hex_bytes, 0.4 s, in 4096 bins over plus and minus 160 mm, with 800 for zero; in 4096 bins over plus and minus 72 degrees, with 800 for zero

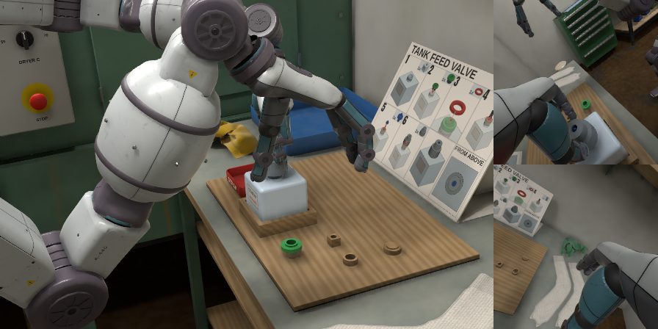R 57 408 856, 1 100 0, 98 -1 18, 119, tips 21 -13 152, 30 130 154, 6 130 155. L 14 559 1250, 0 100 -1, -24 1 97, 31, tips 21 -22 153, 22 -93 155, 9 -54 92. Base. Camera 732, -3 43 90, 100 7 0

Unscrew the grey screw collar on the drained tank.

8008008008008008000008008008008008008008008008008017FC7F78027FE8A2BDF800800800800800800800800800800800800
